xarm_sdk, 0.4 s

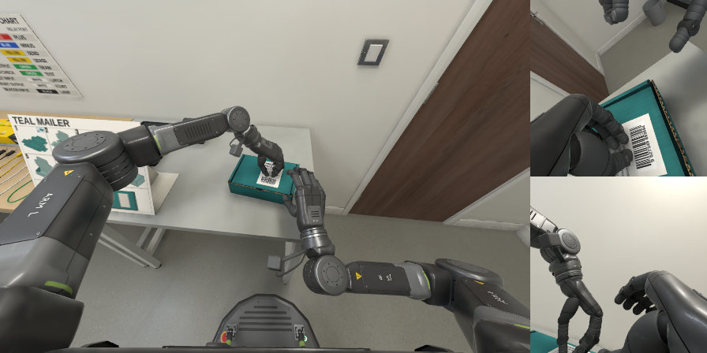R 394 -61 1008, 87 29 -40, 45 -14 88, 60, tips 15 9 124, 21 84 125, 4 84 125, -13 85 122, -27 87 109. L 513 -13 930, 0 0 -100, 5 100 0, 6, tips 17 -37 124, 21 -58 125, 4 -58 125, -12 -60 122, -27 -62 109. Base. Camera 90 0 1385, 67 1 -74, 1 -100 0
right.set_servo_cartesian([393.8, -60.7, 1007.7, 114.2, -15.0, 102.0])
right.set_gripper_position(531)
right.move_thumb(14.9, 9.2, 124.4)
right.move_index(20.7, 83.9, 125.0)
right.move_middle(4.1, 84.4, 125.2)
right.move_ring(-12.6, 84.6, 121.6)
right.move_little(-27.3, 86.6, 109.4)
left.set_servo_cartesian([512.7, -13.2, 929.9, -179.9, -0.1, 177.3])
left.set_gripper_position(56)
left.move_thumb(17.0, -36.6, 124.1)
left.move_index(20.6, -57.5, 125.0)
left.move_middle(4.2, -58.3, 124.7)
left.move_ring(-12.5, -60.1, 122.0)
left.move_little(-27.4, -62.1, 109.2)
base.move(0.0, 0.0, 0.0)

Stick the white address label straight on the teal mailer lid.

right.set_servo_cartesian([394.2, -60.7, 1007.4, 114.2, -15.0, 102.0])
right.move_thumb(14.9, 9.0, 124.4)
right.move_index(20.6, 83.6, 125.0)
right.move_middle(4.1, 84.6, 125.2)
right.move_ring(-12.6, 84.3, 121.7)
right.move_little(-27.2, 86.5, 109.4)
left.set_servo_cartesian([539.2, -19.0, 926.8, -180.1, 0.0, 177.4])
left.set_gripper_position(121)
left.move_thumb(13.5, -32.2, 124.8)
left.move_index(21.5, -60.5, 125.7)
left.move_middle(4.2, -61.0, 125.6)
left.move_ring(-12.5, -60.1, 122.1)
left.move_little(-27.3, -62.0, 109.2)
